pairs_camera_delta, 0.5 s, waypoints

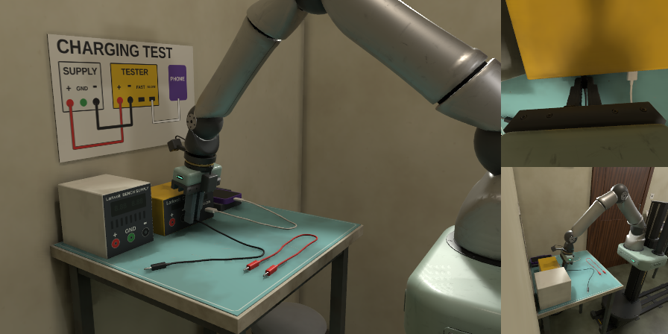R -133 112 971, -16 94 31, 58 -16 80, 9. Base. Camera 341, 0 -98 -20

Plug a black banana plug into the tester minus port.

position x=-8 y=+0 z=+5 rotation rx=+0.1 ry=+0.1 rz=+0.0 grip=-9
